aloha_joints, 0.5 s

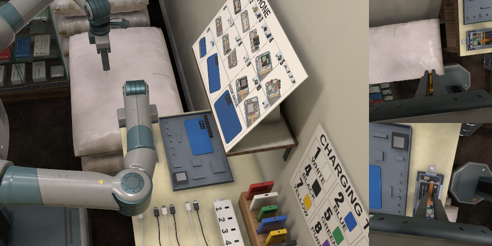R joints 85 18 -87 104 -95 92 -4, 550 -5 41, 0 0 -100, -100 1 0, 17. L joints 87 58 -72 127 98 -103 70, 470 292 141, 0 0 -100, 0 -100 0, 10. Torso joints 630. Base. Camera 474 -846 1219, 17 59 -79, 98 -21 5
[1.512, 1.014, -1.255, 2.224, 1.705, -1.799, 1.222, 0.08, 1.486, 0.313, -1.526, 1.811, -1.651, 1.604, -0.062, 0.13, 0.630, 0.000, 0.000, 0.000]

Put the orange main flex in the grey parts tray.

[1.512, 1.014, -1.254, 2.224, 1.706, -1.799, 1.222, 0.00, 1.471, 0.310, -1.536, 1.804, -1.669, 1.593, -0.068, 0.13, 0.630, 0.000, 0.000, 0.000]
